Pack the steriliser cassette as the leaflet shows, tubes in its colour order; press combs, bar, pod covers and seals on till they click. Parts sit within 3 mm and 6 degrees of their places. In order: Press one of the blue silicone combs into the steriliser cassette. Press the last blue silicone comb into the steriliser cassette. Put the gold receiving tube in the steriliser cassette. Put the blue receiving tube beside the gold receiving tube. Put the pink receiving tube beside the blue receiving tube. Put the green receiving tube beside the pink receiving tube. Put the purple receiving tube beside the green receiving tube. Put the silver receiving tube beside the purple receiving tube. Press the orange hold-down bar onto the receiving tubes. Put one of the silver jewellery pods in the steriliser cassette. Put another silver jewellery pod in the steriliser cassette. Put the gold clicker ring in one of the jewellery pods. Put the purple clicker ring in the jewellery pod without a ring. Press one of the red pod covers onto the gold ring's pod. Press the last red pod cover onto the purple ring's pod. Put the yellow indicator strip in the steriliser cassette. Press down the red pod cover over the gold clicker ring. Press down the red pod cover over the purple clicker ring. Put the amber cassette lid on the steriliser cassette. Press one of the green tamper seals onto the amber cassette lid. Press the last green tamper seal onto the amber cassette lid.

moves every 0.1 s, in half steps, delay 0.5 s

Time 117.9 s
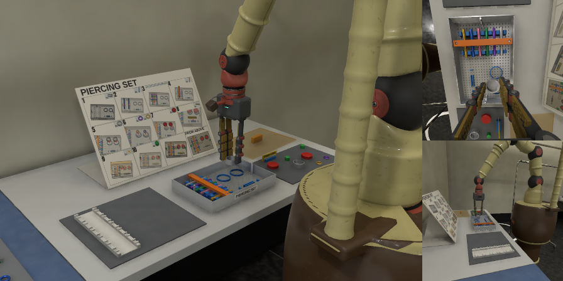C523 R516634549501600500433501574034e550481497

hold
hold
hold
hold
R504498501
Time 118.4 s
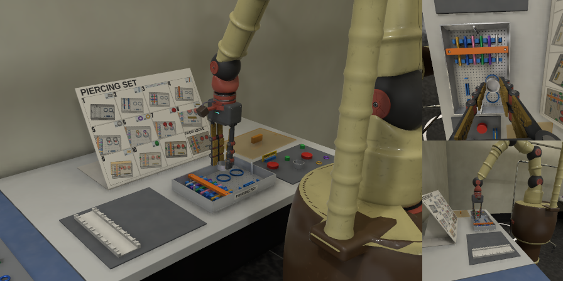C523 R512637549501600500433500574034e548483498

R505498503
hold
hold
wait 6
R504504499
R503514497
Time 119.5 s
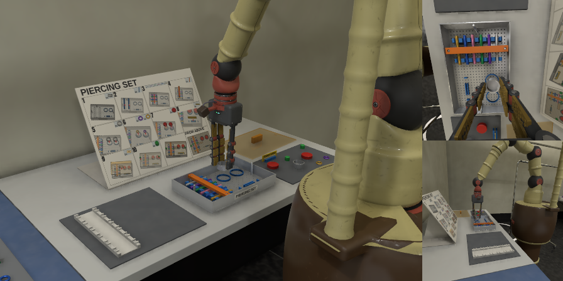C523 R513637549501600500433500574034e548483499

R503524497
R504528499
R504520499
R504510499
R504504499
R504502499
hold
R502498499
